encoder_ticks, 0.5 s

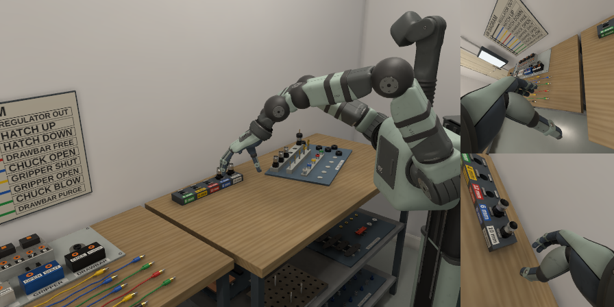R joints 123 18 -54 78 -41 -3 8, 532 -556 978, 0 0 -100, 93 -38 0, 44, tips 13 11 105, 20 67 105, 5 68 105, -8 34 55. L joints 154 1 32 91 32 -26 0, 570 71 1155, 0 0 -100, -100 0 0, 81, tips 13 10 103, 18 -89 104, 3 -89 105, -11 -90 102. Torso joints 741. Base. Camera 594 1081 1579, 1 -94 -35, -100 0 -3
3447,2255,1437,2937,1577,2015,2144,44,13,11,105,20,67,105,5,68,105,-8,34,55,3795,2056,2407,3082,2408,1755,2046,81,13,10,103,18,-89,104,3,-89,105,-11,-90,102,741,0,0,2048

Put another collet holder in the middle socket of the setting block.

3514,2478,1303,2871,1382,1971,1901,44,13,11,105,20,67,105,5,68,105,-8,34,55,3795,2057,2406,3082,2407,1755,2045,81,13,10,103,18,-89,104,3,-89,105,-11,-90,102,741,0,0,2048
